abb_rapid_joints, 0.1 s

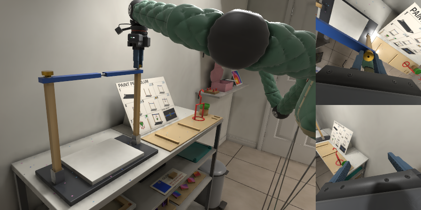R joints 9 41 41 133 -100 85 -30, 573 -517 408, 84 43 -34, 54 -76 36, 110. L joints 100 53 -85 91 -84 102 46, 830 377 382, 0 0 -100, 13 -99 0, 29. Torso joints 734. Base. Camera 379 1115 465, 41 -87 -28, -90 -44 6
T_ROB_R: MoveAbsJ [8.8,40.7,40.9,132.6,-99.8,85.1,-30.1], vmax, fine, tool0;
T_ROB_R: g_MoveTo 110.0;
T_ROB_L: MoveAbsJ [99.8,53.3,-85.5,91.2,-84.0,101.9,46.1], vmax, fine, tool0;
T_ROB_L: g_MoveTo 28.9;
Set_torso [734.2];
Set_base [0.0,0.0,0.0];

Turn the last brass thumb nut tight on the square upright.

T_ROB_L: MoveAbsJ [99.5,53.2,-85.2,91.1,-84.1,102.2,18.4], vmax, fine, tool0;
T_ROB_L: g_MoveTo 15.9;
Set_base [0.1,0.0,0.0];
